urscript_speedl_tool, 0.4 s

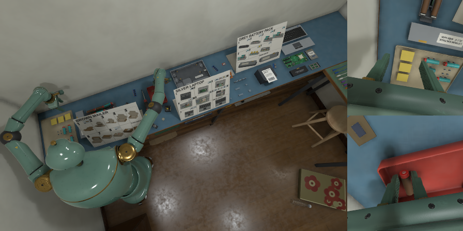R -164 1328 655, -19 98 -8, 35 0 -94, 25. L -837 1185 455, 0 100 0, 33 0 -94, 61. Base. Camera 1354, -2 95 30, 100 2 0

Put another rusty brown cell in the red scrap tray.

speedl(in_tool([-0.118, 0.003, -0.104, 0.00, 0.02, 0.00]), a=5) # right
rq_move(197) # right
speedl(in_tool([0.000, 0.000, 0.000, 0.00, 0.00, 0.00]), a=5) # left
rq_move(113) # left
set_base([0.000, 0.000, 0.000])
